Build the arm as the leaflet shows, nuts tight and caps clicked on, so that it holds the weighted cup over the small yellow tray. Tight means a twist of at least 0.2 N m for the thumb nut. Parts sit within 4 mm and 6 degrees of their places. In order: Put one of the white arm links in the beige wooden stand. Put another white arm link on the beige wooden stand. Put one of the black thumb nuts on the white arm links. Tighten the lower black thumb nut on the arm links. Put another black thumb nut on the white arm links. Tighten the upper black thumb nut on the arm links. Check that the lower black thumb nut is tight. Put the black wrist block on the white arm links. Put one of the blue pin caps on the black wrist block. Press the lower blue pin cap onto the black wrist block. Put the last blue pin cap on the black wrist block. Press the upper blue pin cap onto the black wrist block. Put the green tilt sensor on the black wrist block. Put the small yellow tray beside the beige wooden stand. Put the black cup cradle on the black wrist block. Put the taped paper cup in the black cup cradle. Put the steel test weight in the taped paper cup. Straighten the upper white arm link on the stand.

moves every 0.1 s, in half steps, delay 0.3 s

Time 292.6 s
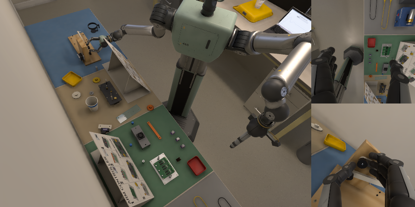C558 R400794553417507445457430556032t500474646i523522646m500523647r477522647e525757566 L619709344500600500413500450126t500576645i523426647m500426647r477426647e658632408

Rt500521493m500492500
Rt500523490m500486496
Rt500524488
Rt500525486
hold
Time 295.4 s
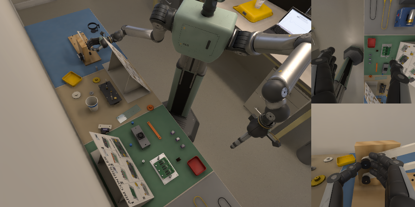C558 R401794551417507445444498583018t500488642i523522646m500524647r477522647e524761560 L619709344500600500413500450126t500576645i523426647m500426647r477426647e659632408

R497494510473504482500
R496494512469504478500
R496496512469504478500
R496498512480502487500
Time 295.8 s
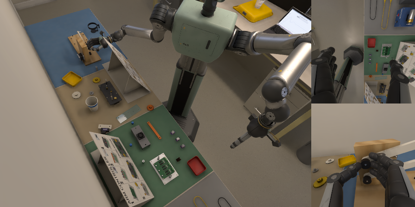C558 R401794551417508444445506583018t500488642i523522646m500524647r477522647e523761560 L619709344500600500413500450126t500576645i523426647m500426647r477426647e659632408

R496498512
hold
hold
Rt500515492m500488497
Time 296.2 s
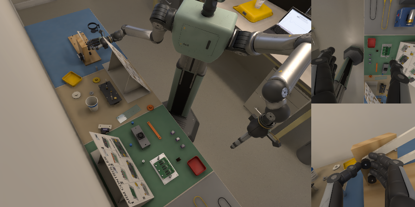C558 R401794551417507444448526581018t500488642i523521646m500524647r477522647e522762558 L619709344500600500413500450126t500576645i523426647m500426647r477426647e659632408

Rt500505498i500501500m500496499
Rt500499500m500501500
Rr500501500
Rt500501499i500501500r500502500
Rt500502499i500502500m500502500
Rt500500499i500504500m500504500r500504500
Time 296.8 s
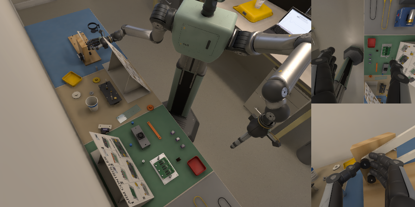C558 R401794551417508444448526581022t500485643i523522646m500525647r477522647e522762558 L619709344500600500413500450126t500576645i523426647m500426647r477426647e659632408

Rt500500499
Ri500501500m500502500r500502500
Ri500499500m500499500
Rt500502498
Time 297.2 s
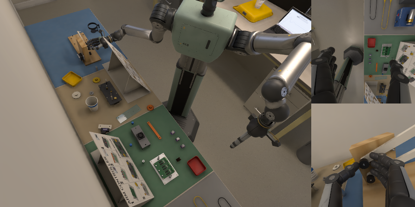C558 R400794552417508444448526581027t500482643i523525646m500527647r477525647e522762558 L619709344500600500413500450126t500576645i523426647m500426647r477426647e658632408

hold
Rt500503498
hold
R500498503
Rt500504499
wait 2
Rt500504499
hold
Rt500505499
hold
R502498504
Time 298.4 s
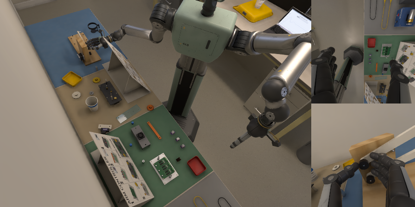C558 R400794552417508444448526581027t500482642i523524646m500527647r477526647e522762558 L619709344500600500413500450126t500576645i523426647m500426647r477426647e658632408

R505498509i500501500
R513500515
R520504520508500506500
R523510520517500511500t500504498
R516516512528498519500t500495501
R508522506536496525500t500490503
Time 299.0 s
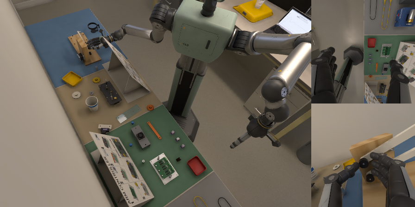C558 R402794553417508445448526581026t500484642i523525646m500527647r477526647e523762559 L619709344500600500413500450126t500576645i523426647m500426647r477426647e658632408

R505524504540496526500t500489504
R502524504542496527500t500491503
R502524504541496529500m500499500
R502524504542496527500
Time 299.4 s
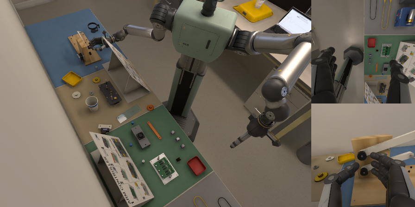C558 R404798556417507445445498583029t500480643i523525646m500527647r477526647e525760562 L619709344500600500413500450126t500576645i523426647m500426647r477426647e658632408

R502524504540496526500t500498500i500501500
R502524504540496526500
R499524502540498526500
R494520498538498526500t500499500
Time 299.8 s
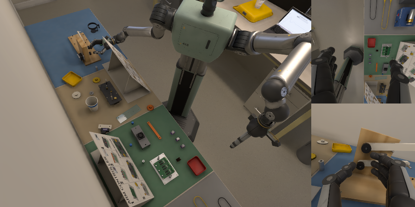C558 R404803556417508445446462575035t500474645i523525646m500526647r477526647e523758565 L619709344500600500413500450126t500576645i523426647m500426647r477426647e658632408

R488514493527498518500
R485508491514498508500
R485502491
R489498494
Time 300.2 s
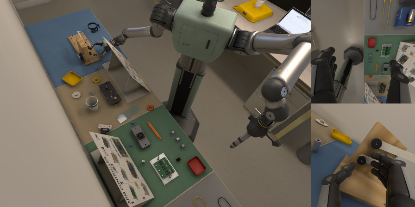C558 R404808556417507445455432559036t500473645i523526646m500526647r477526647e521756567 L619709344500600500413500450126t500576645i523426647m500426647r477426647e658632408

R495498496
hold
hold
hold
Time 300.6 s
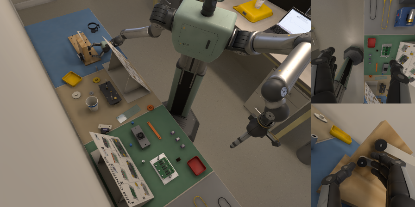C558 R401809554417508445456430556036t500473645i523526646m500526647r477526647e518756566 L619709344500600500413500450126t500576645i523426647m500426647r477426647e658632408

R499500502499502502500t500502500i500499500m500497499r500498500
R497500500i500500501m500498499
R498500499t500506499i500497500m500496499r500496499
Rt500501500i500498500m500499500r500498500
Rt500504499i500498499m500498500r500497499
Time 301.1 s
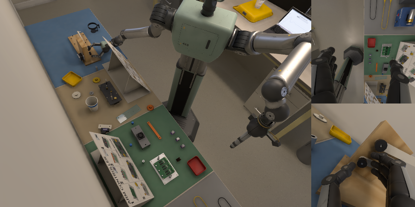C558 R400809553417508445456430556036t500473645i523526646m500526647r477526647e518757566 L619709344500600500413500450126t500576645i523426647m500426647r477426647e658632408

Rt500499500i500499500m500500501r500500501
Rt500509500m500492500
Rt500519495m500486495r500501500
Rt500520494m500486496
Rt500522491m500486495
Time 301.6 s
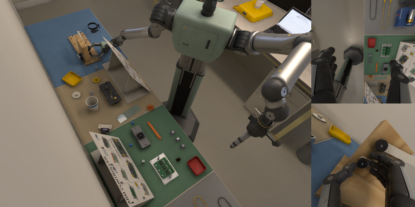C558 R400809553417507445457430557029t500476644i523524646m500523647r477523647e518757565 L619709344500600500413500450126t500576645i523426647m500426647r477426647e658632408

Rt500523489m500486495
Rt500524488
R499494504500500503500t500523488
hold
Rm500484494
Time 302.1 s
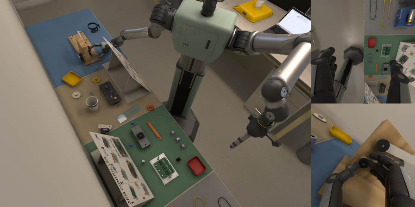C558 R400810553417507445457430557018t500483644i523524647m500519646r477523646e518757565 L619709344500600500413500450126t500576645i523426647m500426647r477426647e658632408

Rt500521489m500483494
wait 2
R500494503480502487500
R500496500458502473500
R500494500450504467500
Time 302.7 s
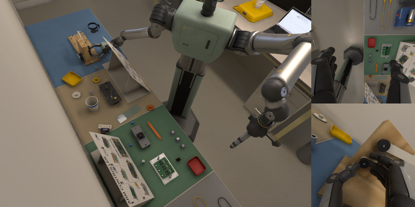C558 R400810552417507445457430556018t500484644i523524647m500520646r477523646e518757565 L619709344500600500413500450126t500576645i523426647m500426647r477426647e658632408

R500494500452504468500
R500490500469502481500
hold
hold
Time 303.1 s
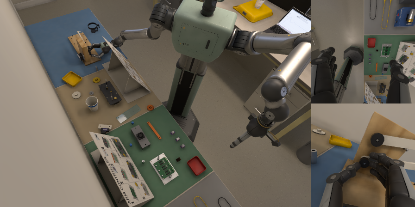C558 R400810552417508445447458574017t500486643i523524647m500520646r477523646e517758563 L619709344500600500413500450126t500576645i523426647m500426647r477426647e658632408

R502484501485500493500
R500480500471502482500
R499480502464502478500
R500478503465502480500
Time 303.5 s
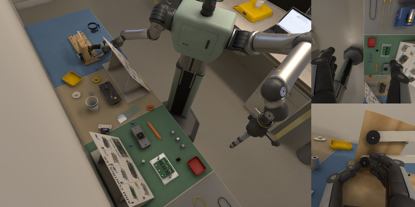C558 R400811552417508445446469578016t500486642i523524647m500520646r477523646e517759562 L618709344500600500413500450126t500576645i523426647m500426647r477426647e658632408

R499480504479502489500
hold
hold
R498492506482502491500
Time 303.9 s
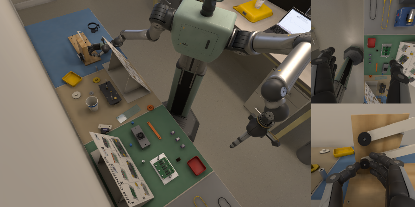C558 R400809551417507445444497583018t500485643i523523646m500521647r477523646e516760561 L619709344500600500413500450126t500576645i523426647m500426647r477426647e658632408

R498492506467504480500
R498492506475502483500
hold
hold
